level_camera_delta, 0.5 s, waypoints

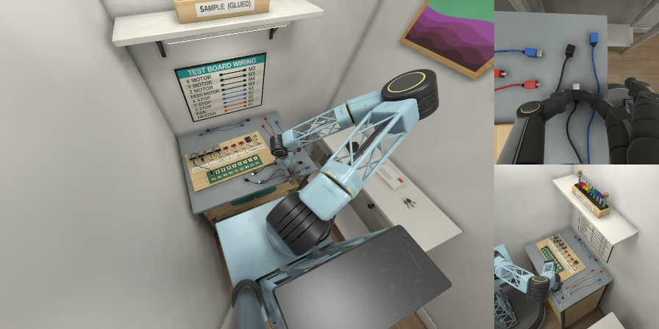R 262 875 537, 40 91 11, 31 -2 -95, 8, tips 0 -17 175, 30 94 176, 0 14 179, -30 95 176. Base. Camera 899, 0 84 54, 100 0 0

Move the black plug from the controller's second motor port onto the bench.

R500502499499500500503t500499500i500501500m500501500r500500500 B500500500
